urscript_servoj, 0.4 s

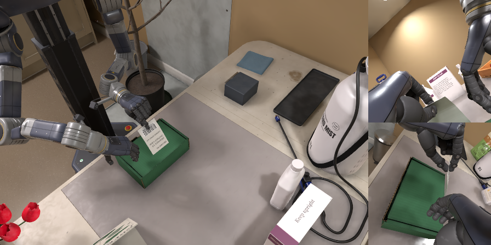R joints 31 56 -58 71 72 -86 -50, 537 -123 891, -6 -9 -99, 21 97 -10, 59, tips 15 10 125, 21 84 125, 4 84 125, -12 84 122, -27 87 109. L joints -14 7 -31 100 -66 -52 66, 532 7 948, 74 3 -67, -67 -4 -74, 0, tips 15 -43 123, 16 -53 125, 7 -45 63, -10 -43 56, -22 -42 51. Torso joints 579. Base. Camera 1121 -294 1719, -50 41 -76, 68 73 -6
servoj([0.5377, 0.9827, -1.0078, 1.2388, 1.2532, -1.4931, -0.8746]) # right
rq_move(98) # right
set_thumb([0.015, 0.010, 0.125]) # right
set_index([0.021, 0.084, 0.125]) # right
set_middle([0.004, 0.084, 0.125]) # right
set_ring([-0.012, 0.084, 0.122]) # right
set_little([-0.027, 0.087, 0.109]) # right
servoj([-0.2458, 0.1274, -0.5346, 1.7457, -1.1593, -0.9121, 1.1433]) # left
rq_move(255) # left
set_thumb([0.015, -0.043, 0.123]) # left
set_index([0.016, -0.053, 0.125]) # left
set_middle([0.007, -0.045, 0.063]) # left
set_ring([-0.010, -0.043, 0.056]) # left
set_little([-0.022, -0.042, 0.051]) # left
set_torso([0.579])
set_base([0.000, 0.000, 0.0000])

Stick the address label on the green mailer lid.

rq_move(99) # right
set_thumb([0.015, 0.009, 0.125]) # right
servoj([-0.2423, 0.0340, -0.5472, 1.6318, -1.4693, -0.8443, 1.4499]) # left
set_thumb([0.019, -0.060, 0.116]) # left
set_index([0.020, -0.034, 0.117]) # left
set_little([-0.021, -0.041, 0.051]) # left
set_base([0.000, 0.000, -0.0002])
